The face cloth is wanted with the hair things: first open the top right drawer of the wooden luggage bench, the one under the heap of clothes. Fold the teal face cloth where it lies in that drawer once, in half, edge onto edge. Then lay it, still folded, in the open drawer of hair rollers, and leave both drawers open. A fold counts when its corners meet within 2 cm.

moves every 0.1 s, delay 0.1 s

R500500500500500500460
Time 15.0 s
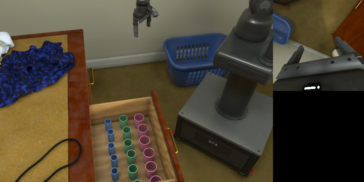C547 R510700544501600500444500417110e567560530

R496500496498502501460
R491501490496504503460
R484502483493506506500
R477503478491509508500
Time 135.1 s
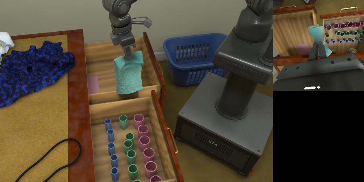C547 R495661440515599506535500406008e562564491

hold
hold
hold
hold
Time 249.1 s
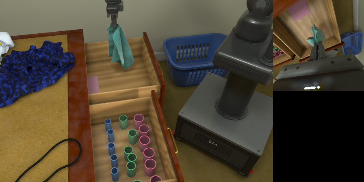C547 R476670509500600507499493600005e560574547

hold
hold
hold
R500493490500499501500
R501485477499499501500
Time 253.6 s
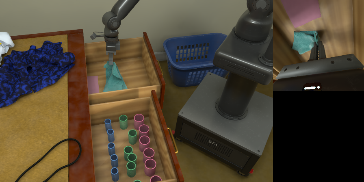C547 R469723504493598484492515598005e546610554

R495521526503500501500e500518507
R497517521
R498509512
R499503504501500500500
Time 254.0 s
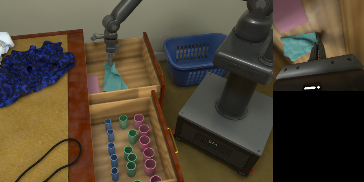C547 R466734516492599488492511599005e546617557

hold
R500499499501500500500
hold
hold
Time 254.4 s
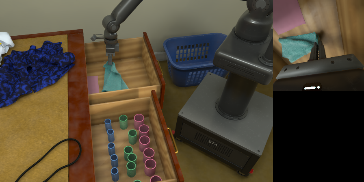C547 R466735517492599489492511599005e546618557

R500502501501500500500
R500508503506501500500
R499515505512502500500
R497517506515502500500
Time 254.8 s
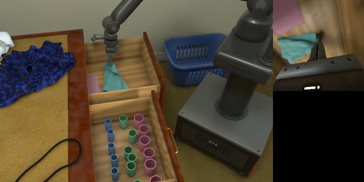C547 R466736518492599492493507599005e545618555

R497516507514502500529
R498509504509502500500
hold
hold
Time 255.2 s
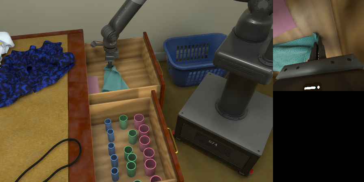C547 R465743520492599509495490599005e540619544

R500500500
hold
hold
hold
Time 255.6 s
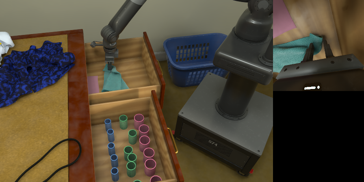C547 R465743520492599511496489599034e540619544

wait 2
R500493506505500500500
R499485510509500500500
R501474504504503499500
R504465496497506498500
R507457488492508498500
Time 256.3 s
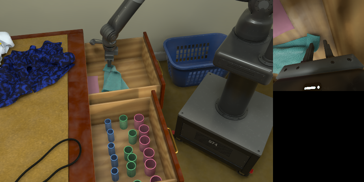C547 R465737523493598517497482598034e540613541

R510455484490511498500
R510465483492522499500
R509479485495533500500
R509487483497538500500
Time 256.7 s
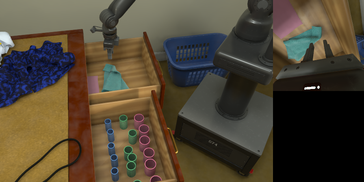C547 R468720517497600507517494598034e545601545

R510488483497540500500
R511489481497540501500
R511491481498540501500
R510492480498540500500
